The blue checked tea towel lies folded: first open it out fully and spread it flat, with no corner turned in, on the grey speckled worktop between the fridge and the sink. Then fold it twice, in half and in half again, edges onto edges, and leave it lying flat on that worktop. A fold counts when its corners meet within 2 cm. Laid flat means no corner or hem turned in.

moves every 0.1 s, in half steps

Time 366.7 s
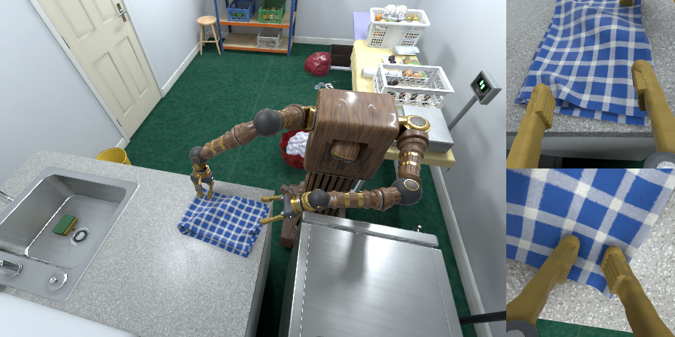C552 R439720380494597475403500523025e509629402 L501702352410544505506500600080e626673359

hold
L492510528492502500484
L481522548484506501467
L471532563478510503500
L471534568475512501462
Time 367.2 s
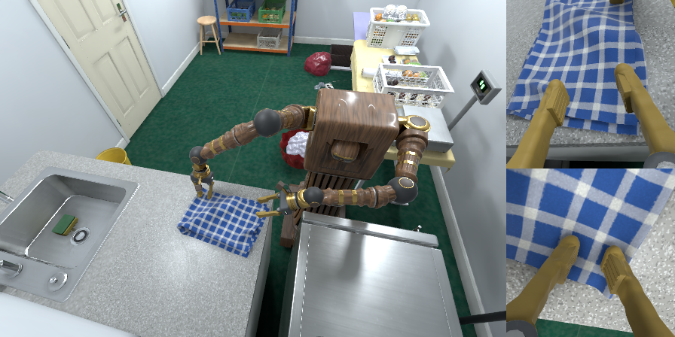C552 R439720380494597475403500523025e509629402 L498705357410544505509507599049e623673360

L473536569475512501500
L476536566477510501500
L484536551484506501500e476538516
L495536533492504500500
L504538520
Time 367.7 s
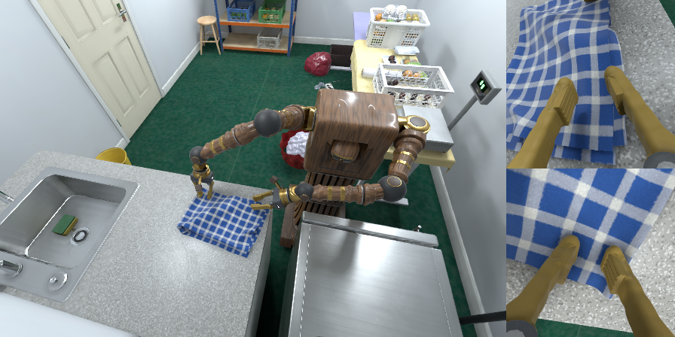C552 R439720380494597475403500523025e509629402 L492714367410544505516521596030e617676364

L507534515
L507524515
L508512512
hold
hold
L511506509
